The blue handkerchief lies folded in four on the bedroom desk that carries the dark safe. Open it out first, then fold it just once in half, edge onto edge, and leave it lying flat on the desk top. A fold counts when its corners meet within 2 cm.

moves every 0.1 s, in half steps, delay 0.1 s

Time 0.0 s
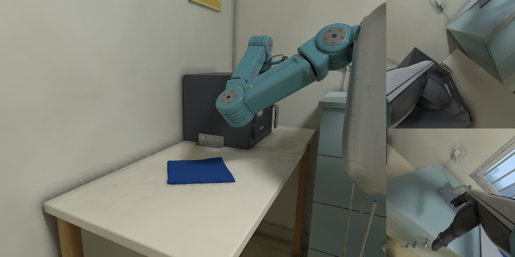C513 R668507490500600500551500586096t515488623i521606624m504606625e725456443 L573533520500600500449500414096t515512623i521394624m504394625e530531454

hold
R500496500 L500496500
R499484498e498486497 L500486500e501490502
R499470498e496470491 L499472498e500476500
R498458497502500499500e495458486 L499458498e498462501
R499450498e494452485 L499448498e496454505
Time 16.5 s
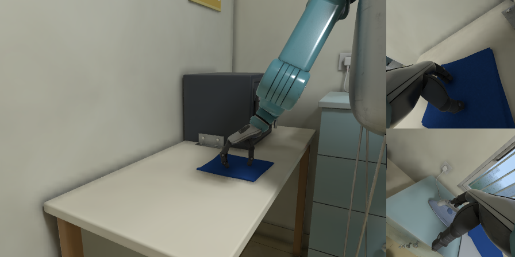C513 R668469489500600500551500586096t515488623i521606624m504606625e721419434 L536581474499600500600501509062t515492624i521415626m504414625e549511407

L529456507499500498500
L566464511500508500500t499501500i500500499
L596478517499512503500m500500499e523522520
L606486517499514503500e529526529
L582490514498512501500t499500500
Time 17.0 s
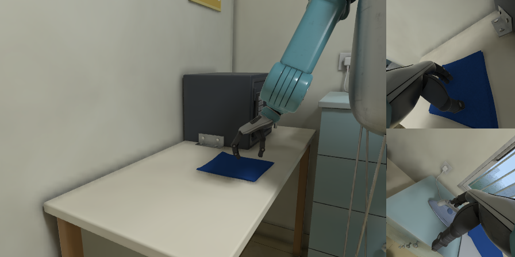C513 R668469489500600500551500586096t515488623i521606624m504606625e721419434 L548574476499600500600501505062t516492624i521415625m504415626e551514408

L542496508
L511500502
hold
hold
L503508501t500496500i500503500m500503500
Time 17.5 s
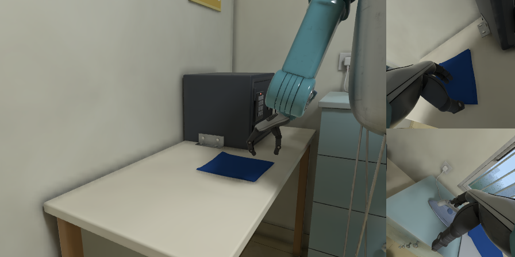C513 R668469490500600500550500586096t515488623i521606624m504606625e721419434 L559572477498600499600502500062t515492624i521415625m504415625e555517412

L506514501t500491500i500509500m500508500
L507518503502500499500t500487500i500513500m500512500
L507518503t500488500i500512500m500512500
L507518500t500490500i500512500m500512500
L507516500t500491500i500509500m500510500
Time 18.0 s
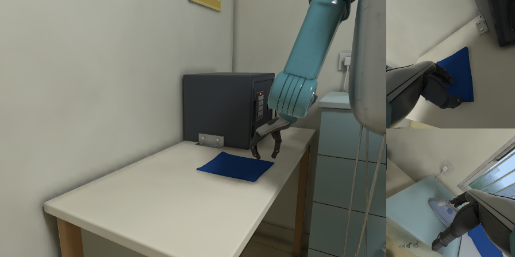C513 R668469490500600500551500586096t515488623i521606624m504606625e721419434 L560576478499600500600501500036t515479624i521428625m504428625e556517412

L504512499t500493500i500505500m500505500
L503510501t500497500i500503500m500503500
L500510500t500501500i500501500m500501500
L500510500t500494498i500506499m500503499
L500510500t500498500i500501500m500501500e492498506
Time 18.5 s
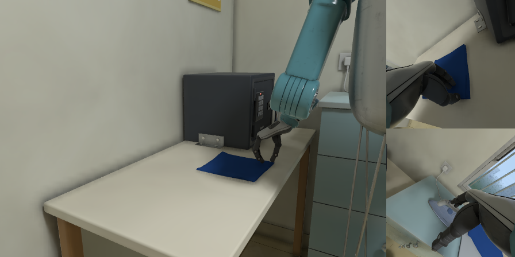C513 R668469490500600500550500586096t515488623i521606624m504606625e721419434 L561579478499600500600501500021t515472624i521436625m504436625e558518412

L500508500t500494499i500503499m500501500e487496509
Lt501489497i500506498m500503499e487498506
Lt500502501i500498501m500499501
L500500500i500496501
Lt499507502m500498501
